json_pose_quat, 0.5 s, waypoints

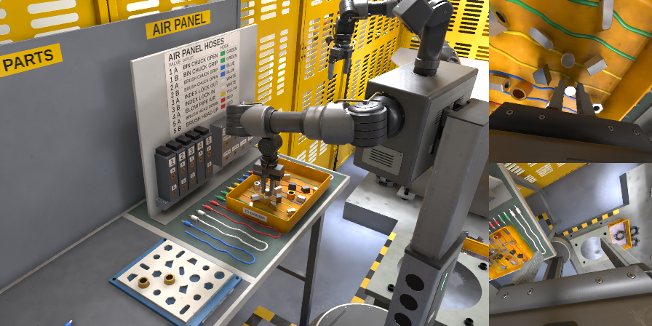R 564 -386 366, 0 0 -100, 0 -100 0, 110. L 483 151 30, 0 0 -100, 94 33 0, 22. Base. Camera -390 1188 936, 60 -62 -50, -71 -70 2
{"right": {"position": [0.564, -0.386, 0.366], "rotation": [0.000, 1.000, 0.000, 0.000], "gripper": 0.110}, "left": {"position": [0.483, 0.151, 0.030], "rotation": [0.000, -0.580, -0.815, -0.002], "gripper": 0.022}, "base": [0.000, 0.000, 0.000]}

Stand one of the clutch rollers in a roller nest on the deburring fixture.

{"left": {"position": [0.482, 0.153, 0.045], "gripper": 0.000}}
